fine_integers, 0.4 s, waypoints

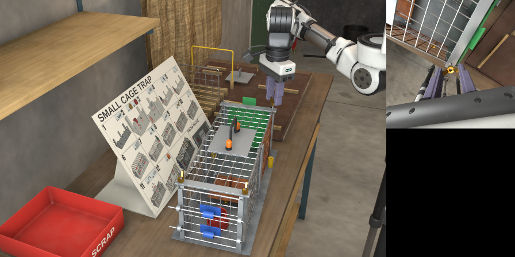R 490 176 195, 0 1 -100, 72 -69 0, 31. Base. Camera 258 1240 732, 36 -78 -51, -91 -40 -2
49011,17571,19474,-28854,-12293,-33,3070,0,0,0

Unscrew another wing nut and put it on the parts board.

49316,16302,21109,-29177,-11505,-19,0,6,6,0
